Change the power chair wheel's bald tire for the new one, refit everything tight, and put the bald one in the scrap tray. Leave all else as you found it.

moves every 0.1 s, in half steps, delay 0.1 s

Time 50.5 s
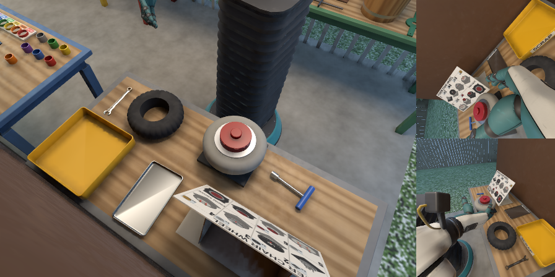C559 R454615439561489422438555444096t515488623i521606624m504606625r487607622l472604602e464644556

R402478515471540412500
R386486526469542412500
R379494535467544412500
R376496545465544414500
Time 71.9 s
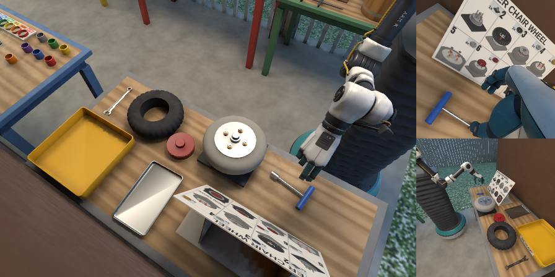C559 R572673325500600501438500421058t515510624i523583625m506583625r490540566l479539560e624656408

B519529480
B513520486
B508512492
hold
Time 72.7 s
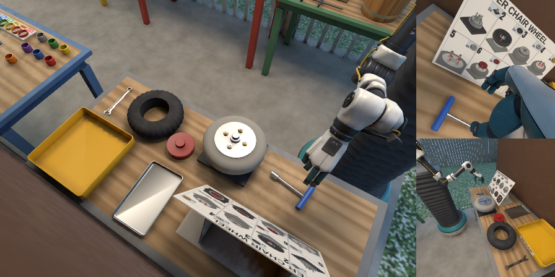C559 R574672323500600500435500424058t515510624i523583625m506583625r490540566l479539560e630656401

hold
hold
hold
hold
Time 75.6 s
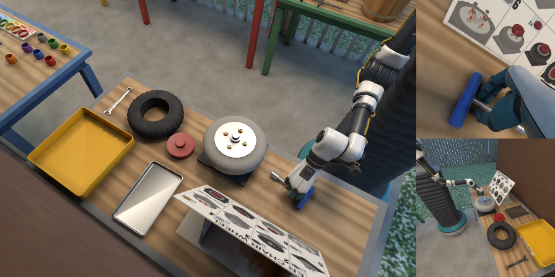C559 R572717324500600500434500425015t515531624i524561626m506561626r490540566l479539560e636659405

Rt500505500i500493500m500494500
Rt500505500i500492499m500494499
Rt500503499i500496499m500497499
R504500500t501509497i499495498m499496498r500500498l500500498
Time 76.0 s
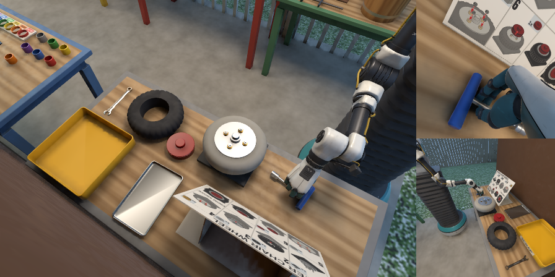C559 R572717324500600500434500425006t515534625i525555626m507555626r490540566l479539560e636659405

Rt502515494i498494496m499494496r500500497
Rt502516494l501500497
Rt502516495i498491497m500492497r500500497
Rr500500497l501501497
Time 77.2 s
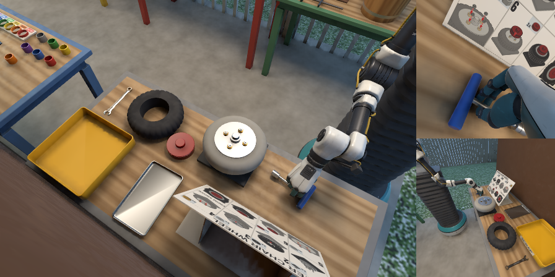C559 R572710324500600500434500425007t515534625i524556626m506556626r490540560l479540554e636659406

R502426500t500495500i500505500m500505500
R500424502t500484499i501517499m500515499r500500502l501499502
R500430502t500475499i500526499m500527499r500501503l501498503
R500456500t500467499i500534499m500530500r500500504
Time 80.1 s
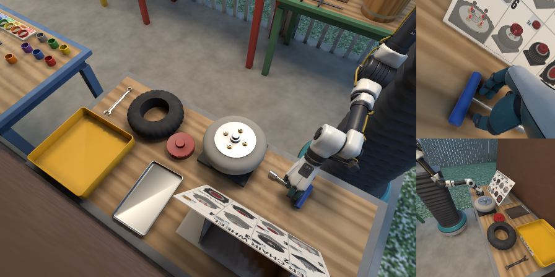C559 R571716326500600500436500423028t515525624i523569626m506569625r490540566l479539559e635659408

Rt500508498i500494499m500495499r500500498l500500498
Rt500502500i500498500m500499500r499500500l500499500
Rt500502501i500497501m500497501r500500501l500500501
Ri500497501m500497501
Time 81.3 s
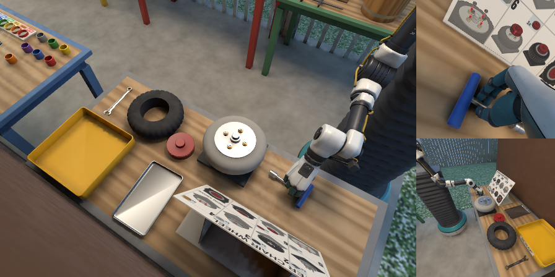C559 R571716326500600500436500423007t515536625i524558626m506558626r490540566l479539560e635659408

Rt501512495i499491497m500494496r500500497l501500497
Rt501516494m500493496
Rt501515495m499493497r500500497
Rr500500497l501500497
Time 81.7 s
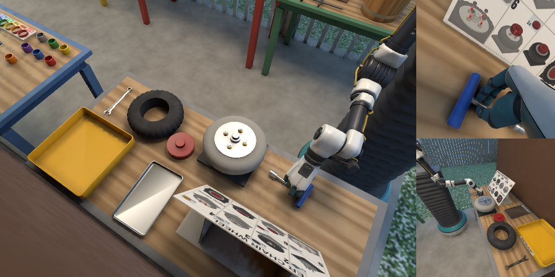C559 R571716326500600500436500423004t515537624i524556625m507557625r491540563l479539557e635659408

Ri498492497
Rr500500497
Rm500494497r499500497l500500498
hold
R502494500r500501497l500500498
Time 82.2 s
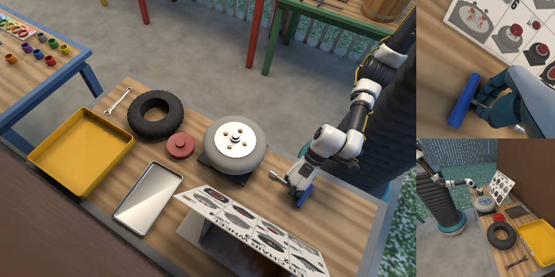C559 R571716326500600500436500423004t515537624i524556625m506556625r490540559l479540554e635659408

R502476500
R502450500t502515495r500501498l500501498
R502424500
R504406498
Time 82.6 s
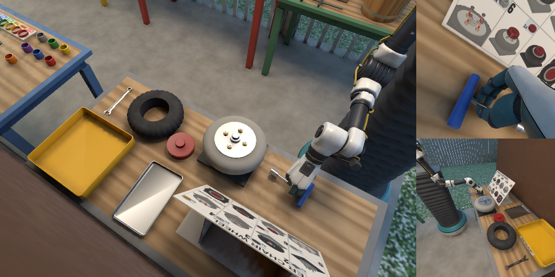C559 R571710326500600500436500423004t515537624i524556625m506556625r490541557l479540552e634659409

R502396498t502514495r500501499l500501499
R500396498498500498500
R502418500491502491500
R504444500482504484500r499502500l500501500
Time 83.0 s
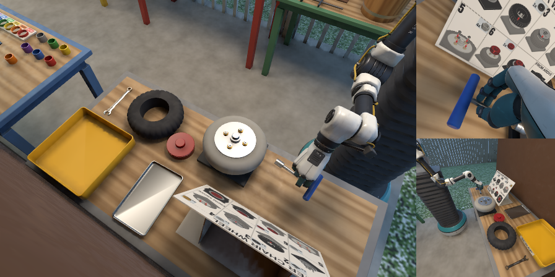C559 R572689325501600498436499423004t515537624i524556625m506556625r490542556l478541551e630658410

R508468503476506477500
R508480503472506477500
R508490503472504477500
R508494501473504475500
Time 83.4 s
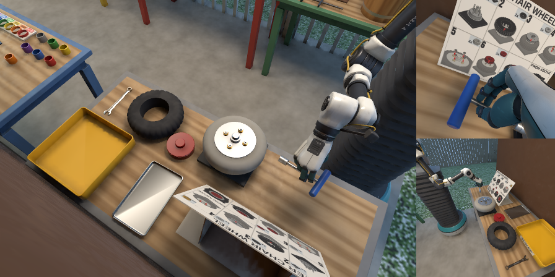C559 R573683325516597480433496426004t515537624i524556625m506556625r490543556l478542551e623656420

R506494501473506475500
R506496503473506475500
R506498503472504477500
R506498503472506477500
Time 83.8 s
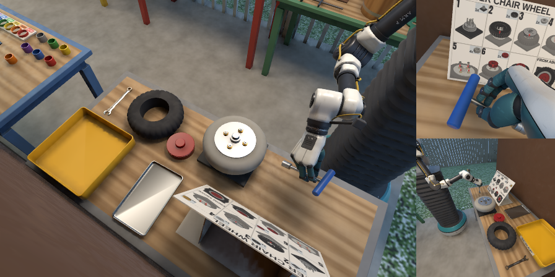C559 R575682324534584458429494430004t515537624i524556625m506556625r490543556l478542551e619654430

R506500503472506477500
R506500503472506477500
R508500501473506475500
R510502501473504475500
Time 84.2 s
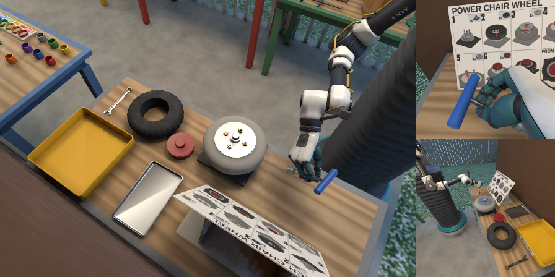C559 R576683324544569443425494434004t515537624i524556625m506556625r490543556l478542551e617652437

R508504501472504477500
R508502499472506477500
R508502499472506477500
R508502499473504475500
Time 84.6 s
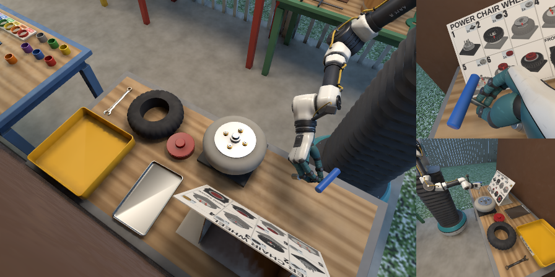C559 R578683324553544427421494439004t515537624i524556625m506556625r490543556l478542551e616651440

R508502501474504477500
R510500501476504479500
R510502499478504477500
R508502497476504477500
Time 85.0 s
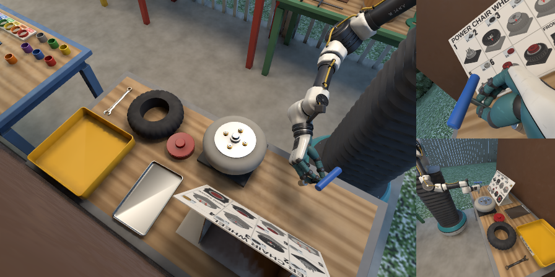C559 R579684323556521420418497442004t515537624i524556625m506556625r490543556l478542551e614650440

R508508497476504479500
R508518499480504482500
R506530501485502488500
R504538498492502495500
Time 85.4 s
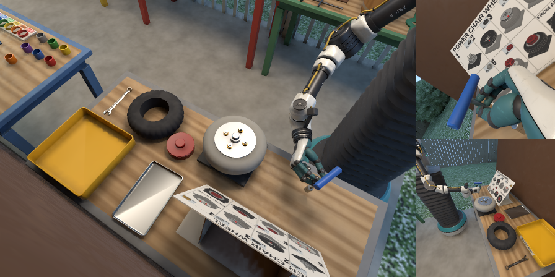C559 R580688323555501416416499445004t515537624i524556625m506556625r490543556l478542551e615651434

R504532498
hold
hold
R504498500
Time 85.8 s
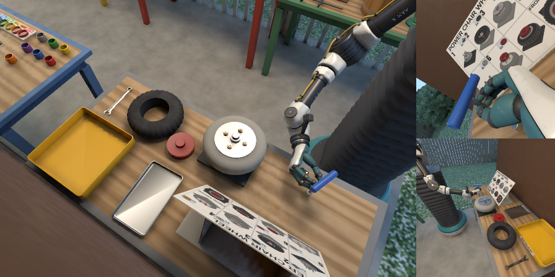C559 R580692323554500416416499446004t515537624i524556625m506556625r490543556l478542551e616652430

hold
R502496500
R500498500496500496500
R498504504491500491500
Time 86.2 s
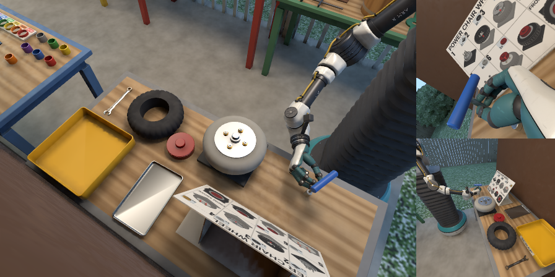C559 R581692323555500416416500445004t515537624i524556625m506556625r490543556l478542551e616652430

R498506504489500491500
R498506502
R502504502
hold
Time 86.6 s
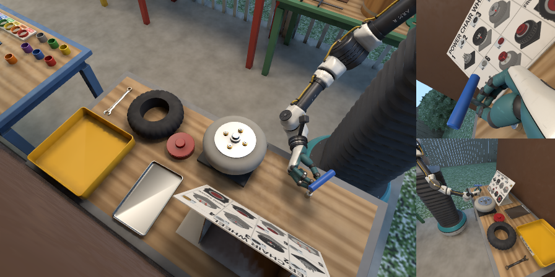C559 R580694324554492416416501445004t516537624i524556625m506556625r490543556l478542551e615652425

R504500502
hold
hold
R502494500
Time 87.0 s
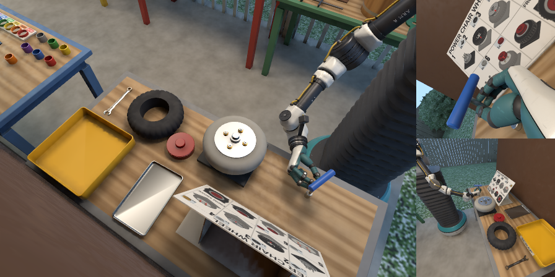C559 R580694324554492416416501446004t516537624i524556625m506556625r490543556l478542551e615652425

R502490498
hold
hold
R502494500
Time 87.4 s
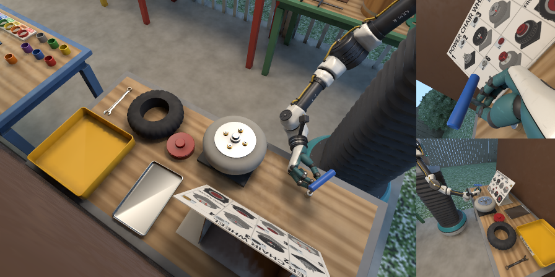C559 R580693324554492416416501445004t515537624i524556625m506556625r490543556l478542551e616652426

hold
R502496500498500500500
R504498502492506497500
R504500502489514495500
R504504502492512495500t503514495m500495498
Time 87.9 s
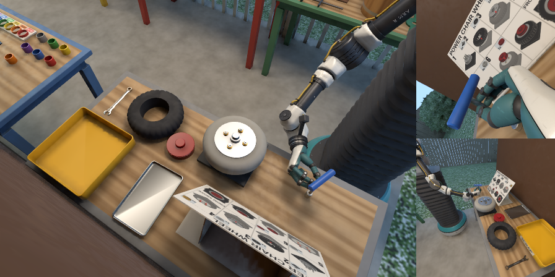C559 R580693324550487414414500450004t515537624i524556625m506556625r490543556l478542551e617653426

R502504500
R502502498498500500500
hold
hold
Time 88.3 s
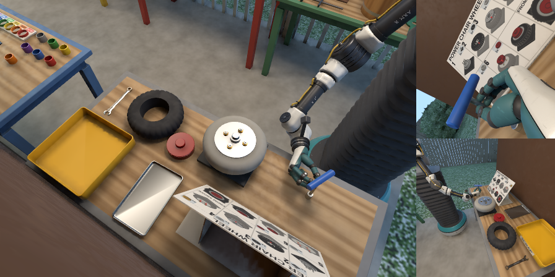C559 R580694324548485414413500451004t516537624i524556625m507557625r490543556l478542551e617653424

hold
R502498498
R503496494t499507498m499498499
R505496492
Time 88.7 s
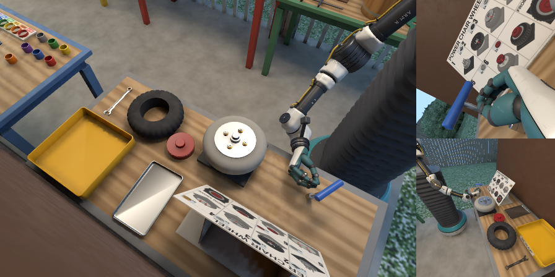C559 R580695324548485414413500451000t517544622i523553624m506552623r490543556l478542551e617653423

R505496494t498497502i500498501m500499502r500497510l501497509
Rt499498502
Rt499499502i500497501m501498502
R502496498t500503499i500498499m500500499r500500502l500500502
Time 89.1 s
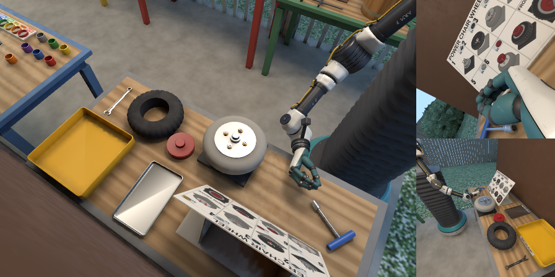C559 R580695323548485414413500451000t515541624i524552626m506552625r490540566l479539559e617653423

Rt501510497i499494498m500496498r500500498l500500498
Rt501513495i498492497m499494497r500500497l501500497
Rt501515495i498493497m499493497r500500497
R502484500504500502500t501511496i499499499m500497498
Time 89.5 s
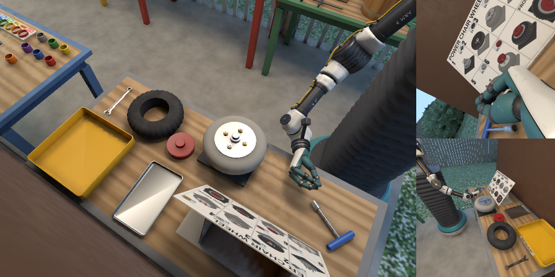C559 R580695323548485414413500451000t515542624i523548625m506550624r490540564l479539558e617653422

R502462500509500505500t501493500i502512501m501513501r500500501l500500501
R502446502513500508500t501474501i502530502m501530502r500500502l500500502
R504444502515500510500t500467500i502532500m501532501
R504458498515500508500i500522499m499523500r500500502l500500502
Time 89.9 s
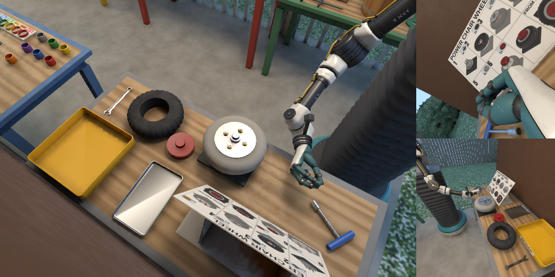C559 R580687323549494413413500451022t515530625i525566627m507569626r490540564l479539558e616652435

R500472496513500508500t500486499i499512498
R501480494511500505500
R501480494511500505500
R501482494511500507500
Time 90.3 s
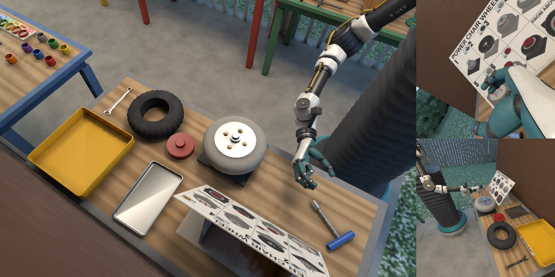C559 R580682322549506413413501451059t515509624i524584625m506584625r490540566l479539560e615651440

R501482494513500508500
R501480494511500507500
R499480492511502507500
R499488492515502508500
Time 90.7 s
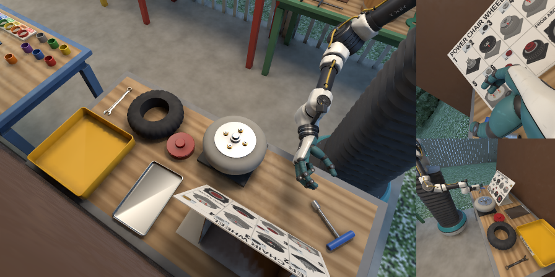C559 R579679321548516414413500451060t515509624i524584625m506584625r490540566l479539560e618652441

R501490490517502510500
R501492490515500510500
R499494492515500508500
R499494492517502508500
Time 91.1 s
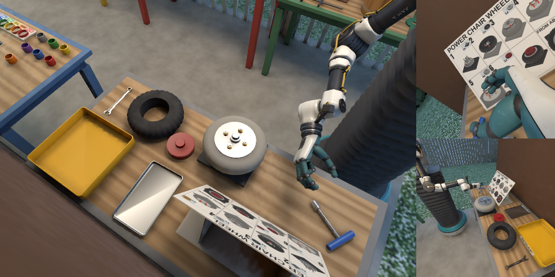C559 R579678319547529417413501451060t515509624i524584625m506584625r490540566l479539560e622655438

R499494490521502512500
R498492484532500520500
R496488477544500525500
R495488473551502528500
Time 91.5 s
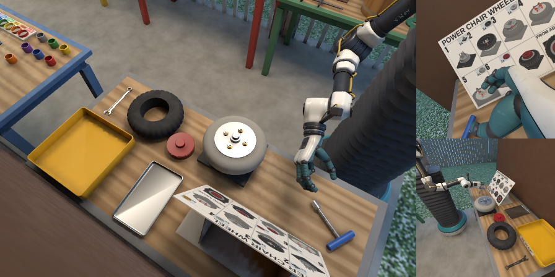C559 R578678317542549424412501452060t515509624i524584625m506584625r490540566l479539560e624657431

R495490471555502530500
R495490469555500530500
R493490469557500532500
R493492469557500532500
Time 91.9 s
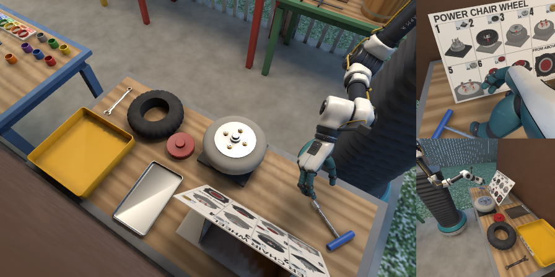C559 R576678312527582450412501453060t515509624i524584625m506584625r490540566l479539560e630658409

R494494467557500530500
R496496467559500531500
R499496470555500530500
R502496480536498520500
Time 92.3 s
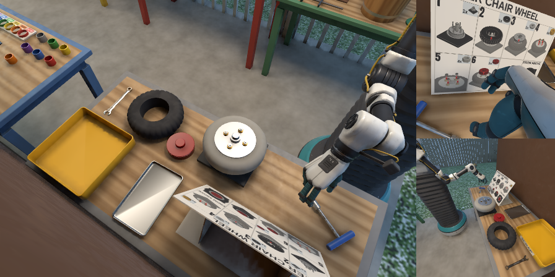C559 R573678306504600493411500454060t515509624i524584625m506584625r490540566l479539560e637650384

R503498494515498510500
hold
hold
B500501500
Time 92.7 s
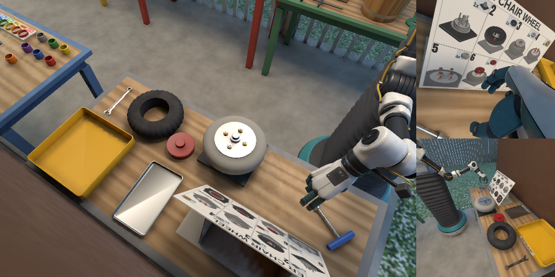C559 R573678306500600500411500453060t515509624i524584625m506584625r490540566l479539560e638649381

B501508500
B503523499
B504538499
B505547499
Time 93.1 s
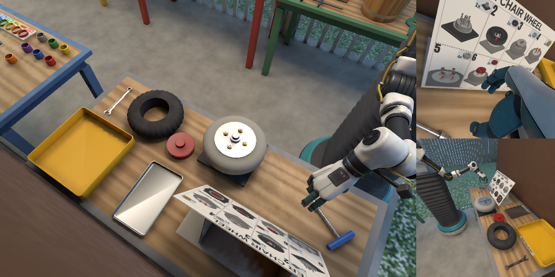C559 R576678303500600500411500453060t515509624i524584625m506584625r490540566l479539560e647649376

R515492494 B506548499
B505543499
B503530499
B501513499
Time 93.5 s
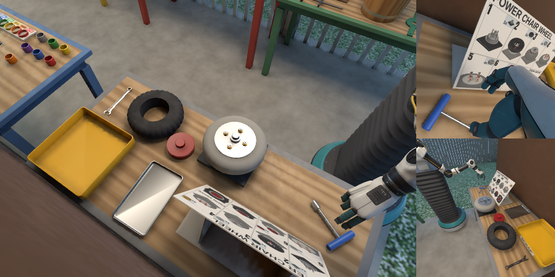C559 R597677291499600501411499454060t515509624i524584625m506584625r490540566l479539560e661649368

hold
hold
hold
hold
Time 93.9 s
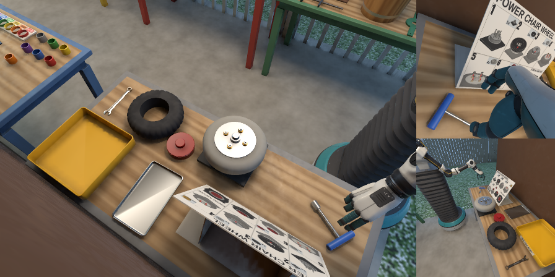C559 R594678293500600500411500454060t515509624i524584625m506584625r490540566l479539560e661649368

hold
hold
hold
hold
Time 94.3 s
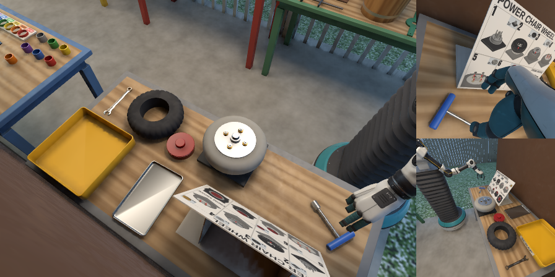C559 R597677291500600500411500454060t515509624i524584625m506584625r490540566l479539560e662649367

hold
R502530500
R502564498
R504578498
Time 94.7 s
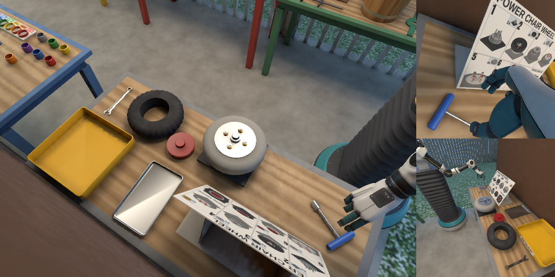C559 R596685292500600500411500454060t515509624i524584625m506584625r490540566l479539560e662649368

R502570498
R502544500
hold
hold
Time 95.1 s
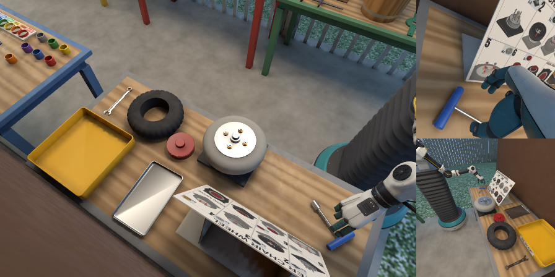C559 R596695291500600500411500454060t515509624i524584625m506584625r490540566l479539560e663650369

hold
R504524502500502500500t500508500i499493500m500494500
R506554505t500514500i499487500m500488500
R505566507500502500500i500487500m500488500
